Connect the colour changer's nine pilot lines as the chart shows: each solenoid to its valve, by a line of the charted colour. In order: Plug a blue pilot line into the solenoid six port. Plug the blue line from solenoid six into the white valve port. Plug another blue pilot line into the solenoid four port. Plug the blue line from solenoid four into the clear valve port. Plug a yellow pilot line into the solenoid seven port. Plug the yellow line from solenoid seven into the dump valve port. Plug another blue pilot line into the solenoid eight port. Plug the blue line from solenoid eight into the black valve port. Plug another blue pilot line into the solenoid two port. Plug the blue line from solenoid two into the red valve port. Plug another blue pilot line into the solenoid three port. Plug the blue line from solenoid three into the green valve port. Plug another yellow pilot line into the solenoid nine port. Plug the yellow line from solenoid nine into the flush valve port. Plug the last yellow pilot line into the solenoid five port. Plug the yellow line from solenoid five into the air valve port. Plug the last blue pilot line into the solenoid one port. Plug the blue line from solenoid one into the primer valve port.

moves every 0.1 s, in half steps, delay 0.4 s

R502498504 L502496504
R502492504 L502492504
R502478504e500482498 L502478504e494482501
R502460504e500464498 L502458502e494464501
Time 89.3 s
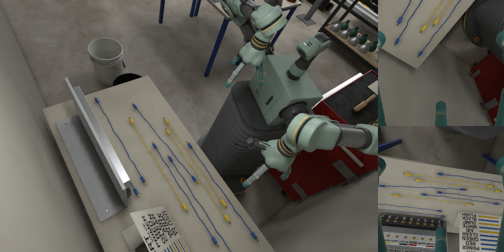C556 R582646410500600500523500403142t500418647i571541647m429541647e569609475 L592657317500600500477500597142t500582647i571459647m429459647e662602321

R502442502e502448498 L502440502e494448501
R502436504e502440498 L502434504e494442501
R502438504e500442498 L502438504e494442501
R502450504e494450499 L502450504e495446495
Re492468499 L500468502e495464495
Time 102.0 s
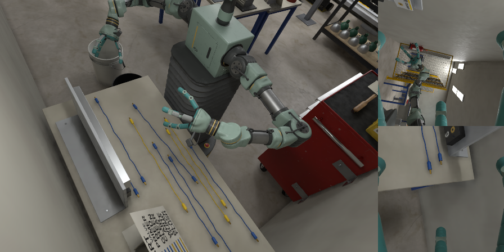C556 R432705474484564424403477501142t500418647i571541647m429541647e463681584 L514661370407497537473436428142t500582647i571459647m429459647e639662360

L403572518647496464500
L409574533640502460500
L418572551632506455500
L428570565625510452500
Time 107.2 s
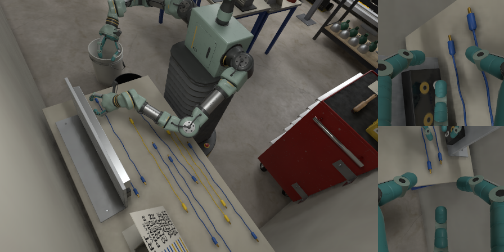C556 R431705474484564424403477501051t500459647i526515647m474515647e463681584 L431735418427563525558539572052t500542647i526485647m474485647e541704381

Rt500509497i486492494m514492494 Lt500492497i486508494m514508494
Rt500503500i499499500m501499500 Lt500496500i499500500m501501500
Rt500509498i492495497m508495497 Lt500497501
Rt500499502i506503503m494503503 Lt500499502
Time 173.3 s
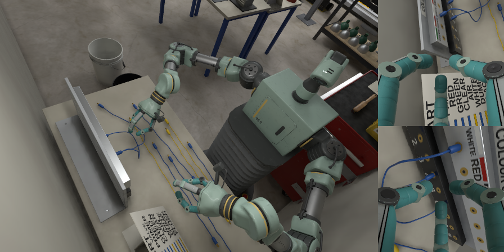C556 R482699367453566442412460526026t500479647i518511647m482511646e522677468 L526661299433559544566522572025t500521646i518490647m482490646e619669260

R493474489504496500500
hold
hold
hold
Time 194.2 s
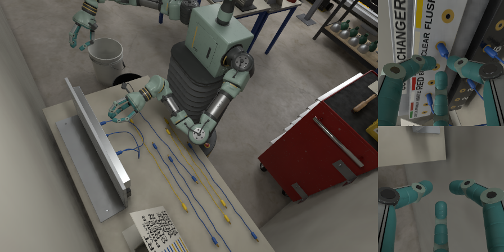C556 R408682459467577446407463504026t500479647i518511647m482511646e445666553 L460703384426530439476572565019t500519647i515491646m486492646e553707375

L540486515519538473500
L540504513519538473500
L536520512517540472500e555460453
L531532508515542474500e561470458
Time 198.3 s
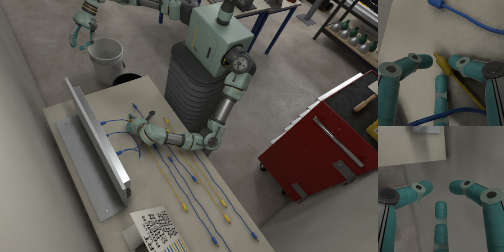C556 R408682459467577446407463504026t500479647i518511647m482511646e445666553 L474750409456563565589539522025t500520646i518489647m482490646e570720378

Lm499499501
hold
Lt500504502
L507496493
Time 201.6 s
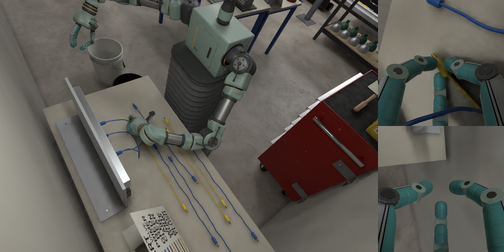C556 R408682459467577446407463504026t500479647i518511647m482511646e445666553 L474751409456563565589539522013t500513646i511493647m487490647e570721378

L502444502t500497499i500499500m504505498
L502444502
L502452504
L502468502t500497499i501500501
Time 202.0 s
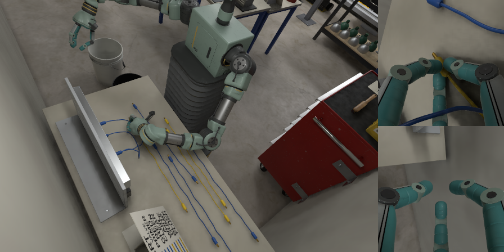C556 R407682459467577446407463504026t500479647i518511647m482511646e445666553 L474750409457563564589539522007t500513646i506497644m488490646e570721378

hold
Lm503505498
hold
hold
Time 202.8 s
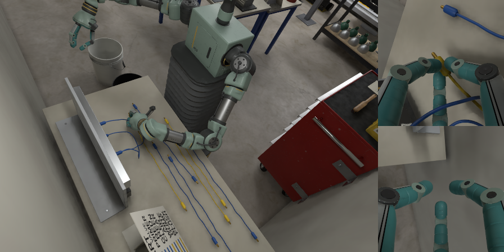C556 R408682459467577446407463504026t500479647i518511647m482511646e445666553 L474741409456563564589539522008t500514647i507496645m489491647e569716374

L529438521481472496500i501499501
L525450521477464495500
L514464514477460493500
L499470506477458493500
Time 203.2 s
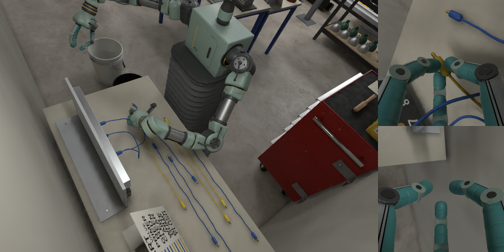C556 R408682459467577446407463504026t500479647i518511647m482511646e445666553 L475735410455564563589539523010t500514647i508496645m488491647e570714372

L485476496479456491500
L477482491481454490500t500497499m503504499
L474486487483452490500e446480507
L472490485483452490500
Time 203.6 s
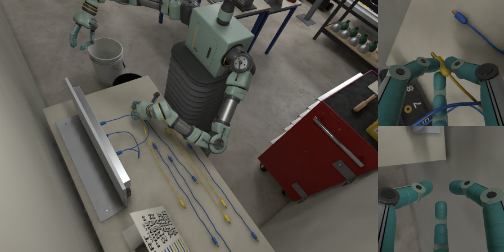C556 R408682459467577446407463504026t500479647i518511647m482511646e445666553 L478727412447572545585540535010t500514647i509495646m488491647e573711368

L472492483485452492500
L470496482485450496500m502503499
L470500482486450500500
L470502484486450502500
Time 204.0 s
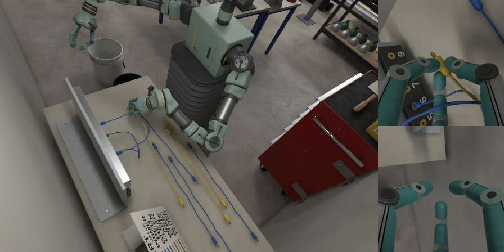C556 R408682459467577446407463504026t500479647i518511647m482511646e445666553 L474725410443579523576540551010t500514647i509495646m488491647e567706367

L472506483487450506500m501503499
L472506483487452510500t500498499
L472508483485452512500
L472510483484454514500
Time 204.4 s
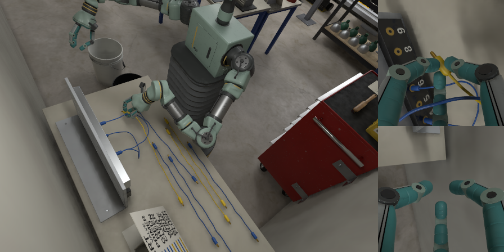C556 R408682459467577446407463504026t500479647i518511647m482511646e445666553 L469725407442581501561543566010t500514647i509495646m488491647e558704370

L472510485482454514500
L474512485478456515500
L476510487476456515500
L478512487473458513500
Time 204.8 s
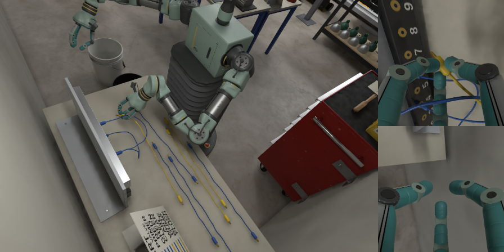C556 R408682459467577446407463504026t500479647i518511647m482511646e445666553 L464727403441578480540550576010t500514647i509495646m488491648e552705375

L476510487473458513500
L474514485473460511500e461528573
L465518478475464509500e460520569
L456522473479472507500
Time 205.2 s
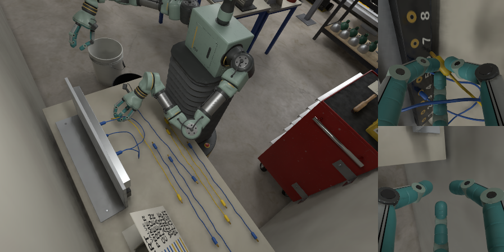C556 R407682459467577446407463504026t500479647i518511647m482511646e445666553 L459729400443570457517562577010t500514647i509495646m488491648e545710383

L456520469484482504500
L460514473
L475506479
hold
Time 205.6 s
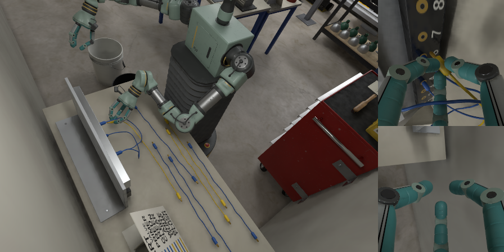C556 R407682459467577446407463504026t500479647i518511647m482511646e445666553 L455731397451559436497572569010t500514647i509495646m488491648e539715394

hold
hold
hold
L500496502503496496500
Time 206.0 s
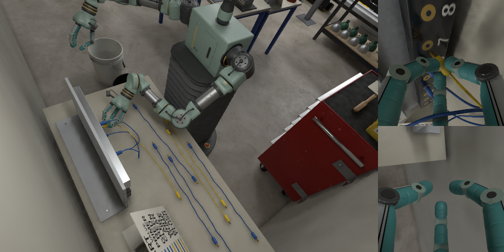C556 R407682459467577446407463504026t500479647i518511647m482511646e445666553 L448734393454555430493576565010t500514647i509495646m488491648e535713398

L498496502507494491500
L496494502508490487500
L496494502510490485500
L496494502508492487500
L498494502509494489500
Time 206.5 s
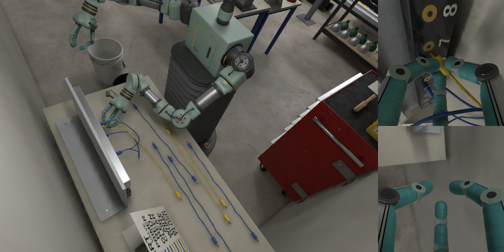C556 R408682459467577446407463504026t500479647i518511647m482511646e445666553 L448734392454555430493576565010t500514647i509495646m488491648e535712397

hold
hold
L502496500
hold
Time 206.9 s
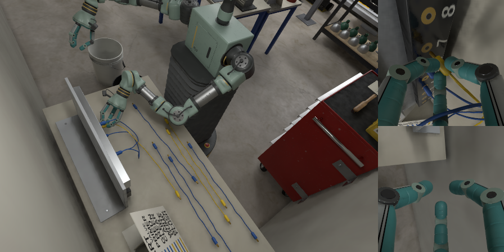C556 R407682459467577446407463504026t500479647i518511647m482511646e445666553 L447734393462562431495573568010t500514647i509495646m488491648e531711402

hold
hold
L495496495500498500500
L491496489502496498500
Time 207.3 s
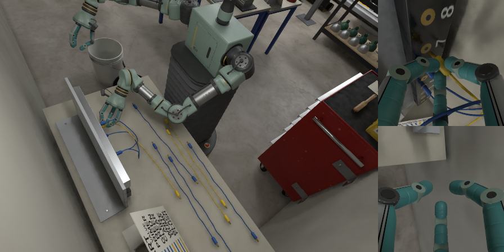C556 R408682459467577446407463504026t500479647i518511647m482511646e445666553 L447734393465565432496571570010t500514647i509495646m488491648e530711403

L490496487
L495498489
L499498492e493484493
L499498494
hold
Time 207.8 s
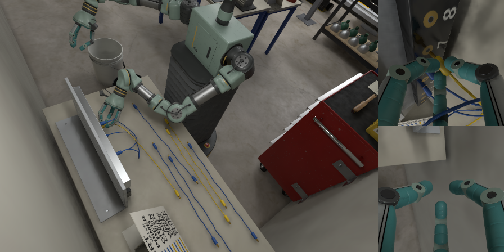C556 R408682459467577446407463504026t500479647i518511647m482511646e445666553 L446734392467565432496571570010t500514647i509495646m488491648e529710403

L500496496
hold
hold
hold
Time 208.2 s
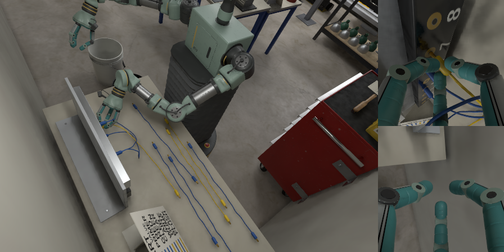C556 R408682459467577446407463504026t500479647i518511647m482511646e445666553 L445734391467565432496571570010t500514647i509495646m488491648e528708403

hold
L500496500
L498496498
hold
L498496498
L500496498
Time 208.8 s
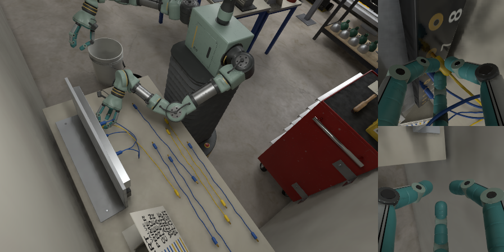C556 R408682459467577446407463504026t500479647i518511647m482511646e445666553 L444734390467565432495571570010t500514647i509495646m488491648e527707402

hold
hold
hold
Lt500499500i502499501m502501499
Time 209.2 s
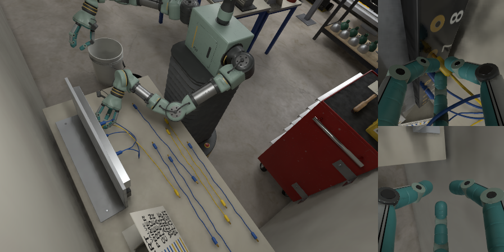C556 R408682459467577446407463504026t500479647i518511647m482511646e445666553 L444734390467565432495571570011t500514647i509495646m487492648e527706403

Lt500503500i505497501m498499499
Lt500507500i509495501m495497499
Lt500508499i510495500m494497499
hold
Lm497498500
hold
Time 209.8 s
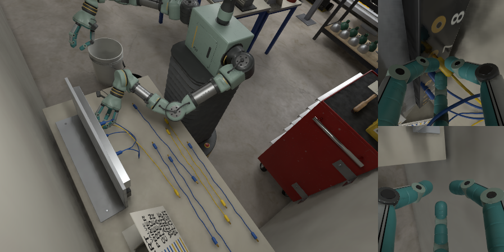C556 R408682459467577446407463504026t500479647i518511647m482511646e445666553 L443733390467565432495571570014t500516647i511493647m486492647e527706403

hold
L506498499497504504500
L510502501490510513500
L516506500483516522500
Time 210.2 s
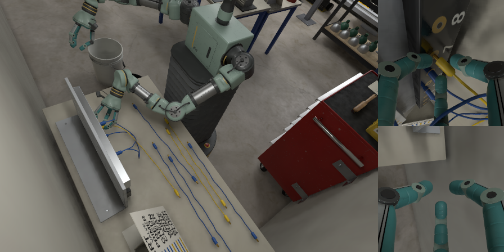C556 R408682459467577446407463504026t500479647i518511647m482511646e445666553 L443733390467565432495571570029t500523646i520489646m480489647e527706403

L520510502481520527500
L520510502481520529500
L521512503482522530500e546514452
L519512504482522530500e544510452
L519512504484522532500e547512456
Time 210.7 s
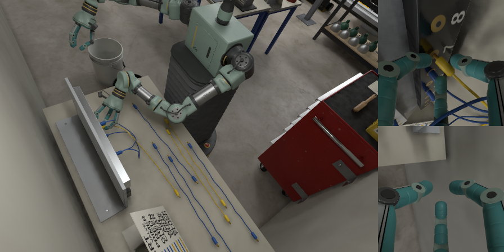C556 R407682459467577446407463504026t500479647i518511647m482511646e445666553 L444734390461561431494574567030t500523646i520489646m480488647e530708400

L516510502487518526500e540514469
L512506502492512517500
L508500501
hold
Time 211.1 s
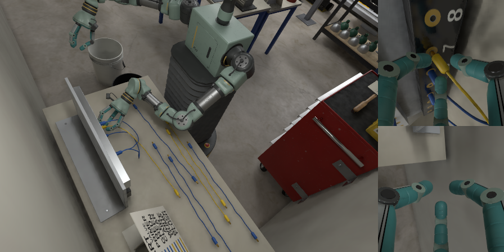C556 R408682459467577446407463504026t500479647i518511647m482511646e445666553 L446735390445545430489579560030t500523646i520489646m480488647e538712393

hold
hold
L504498498t500495500i496502500m504503500
L506496497
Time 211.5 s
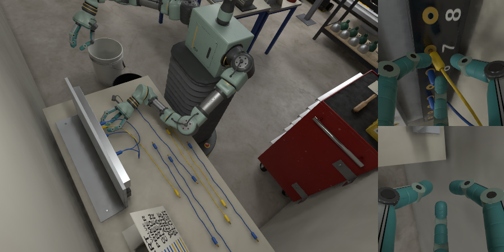C556 R408682459467577446407463504026t500479647i518511647m482511646e445666553 L448737391435535433485581557030t500523646i520489646m480488647e543714389

Li496502500m504503500
L504496498t500495500i496502500m505503500
Lt500495500i496502500m505502500
Li496502500m505502500
L502494500t500495500i496502500m505503500
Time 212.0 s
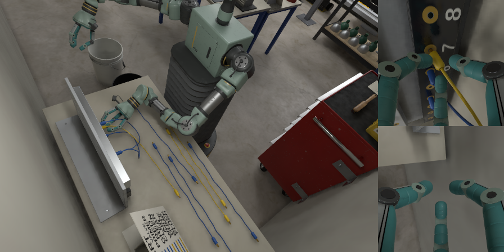C556 R407682459467577446407463504026t500479647i518511647m482511646e445666553 L448737390434534433485581557024t500519647i518490647m482490647e543714388

L500492500t500495500i498501500m505503500
L500490502t500501500i500500499m505503500
L498488500t500499499i499501499m501501499
L496490499t500493497i492505496m507504496
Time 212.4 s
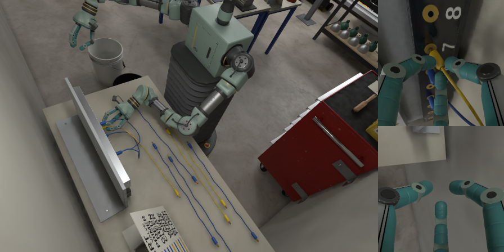C556 R408682459467577446407463504026t500479647i518511647m482511646e445666553 L448737390434534433485581557014t500514647i514492647m488493647e543714388

L491494495i491505496m508504495
L491496493
L489496489
L488496487
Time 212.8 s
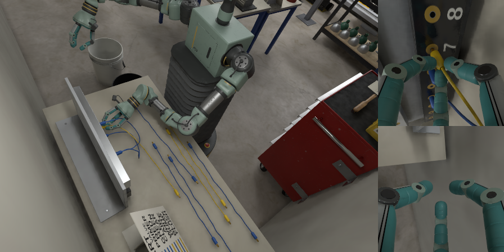C556 R408682459467577446407463504026t500479647i518511647m482511646e445666553 L448736390434534433485581557010t500514647i513492646m491495647e543714388

L486496486
L484496486
L482498484
hold
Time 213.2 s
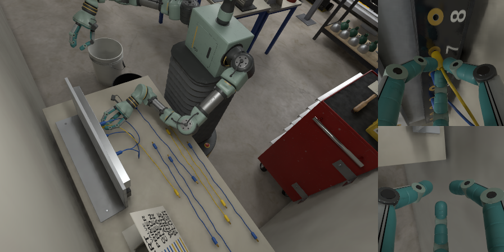C556 R408682459467577446407463504026t500479647i518511647m482511646e445666553 L446735390434535433485581557008t500512647i511493646m491495647e542713389

hold
L495496491
L501496496
L504496498
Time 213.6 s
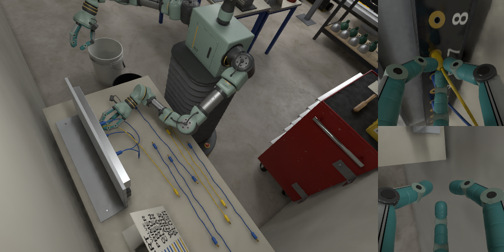C556 R408682459467577446407463504026t500479647i518511647m482511646e445666552 L445736389434535433485581557007t500512647i511493646m491495646e541712389

L508496499
hold
L506496499
hold
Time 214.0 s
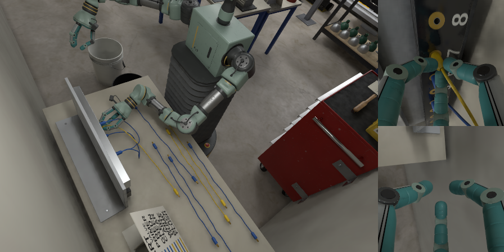C556 R408682459467577446407463504026t500479647i518511647m482511646e445666552 L445736389434535433485581557008t500512647i511493646m491495646e541712389

hold
hold
hold
L504496500t500497498i496503498m503502498
